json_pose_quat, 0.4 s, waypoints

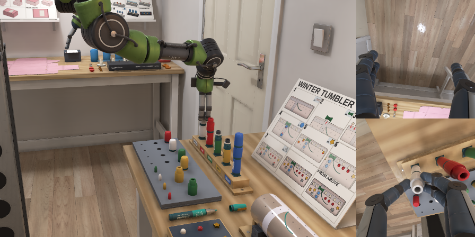R 549 -72 105, 0 0 -100, -30 -95 1, 15, tips 0 -16 144, 12 17 146, -12 16 146. L 253 741 238, 0 0 -100, -100 0 0, 126, tips 0 75 145, 12 -74 147, -12 -74 147. Base. Camera 22 -1178 519, 34 88 -33, 93 -36 2
{"right": {"position": [0.549, -0.072, 0.105], "rotation": [0.003, 0.988, -0.152, -0.001], "gripper": 0.015, "thumb": [0.000, -0.016, 0.144], "index": [0.012, 0.017, 0.146], "middle": [-0.012, 0.016, 0.146]}, "left": {"position": [0.253, 0.741, 0.238], "rotation": [0.001, 0.707, -0.707, 0.000], "gripper": 0.126, "thumb": [0.000, 0.075, 0.145], "index": [0.012, -0.074, 0.147], "middle": [-0.012, -0.074, 0.147]}, "base": [0.000, 0.000, 0.000]}

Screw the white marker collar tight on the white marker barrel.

{"right": {"position": [0.550, -0.072, 0.105], "rotation": [0.002, 0.948, -0.319, 0.000], "gripper": 0.000, "thumb": [0.000, -0.003, 0.139], "index": [0.012, 0.003, 0.141], "middle": [-0.012, 0.005, 0.142]}, "left": {"rotation": [0.001, 0.707, -0.707, -0.001]}}
